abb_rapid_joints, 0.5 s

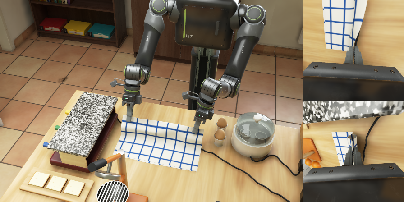R joints 39 10 95 9 -108 100, 642 -229 998, 42 0 -91, -91 0 -42, 3. L joints 49 -6 81 9 -112 -71, 638 60 1000, 22 -19 -96, -98 -2 -22, 3. Torso joints 761. Camera 1641 159 2025, -73 -21 -66, -27 96 -1
T_ROB_R: MoveAbsJ [39.1,10.2,94.8,9.2,-107.8,100.1], vmax, fine, tool0;
T_ROB_R: g_MoveTo 2.6;
T_ROB_L: MoveAbsJ [48.7,-5.9,80.7,8.8,-111.6,-70.8], vmax, fine, tool0;
T_ROB_L: g_MoveTo 2.5;
Set_torso [760.9];

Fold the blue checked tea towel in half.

T_ROB_R: MoveAbsJ [54.2,11.9,65.3,12.7,-107.1,98.5], vmax, fine, tool0;
T_ROB_R: g_MoveTo 0.0;
T_ROB_L: MoveAbsJ [60.8,-1.3,55.1,16.2,-103.6,-70.8], vmax, fine, tool0;
T_ROB_L: g_MoveTo 0.0;
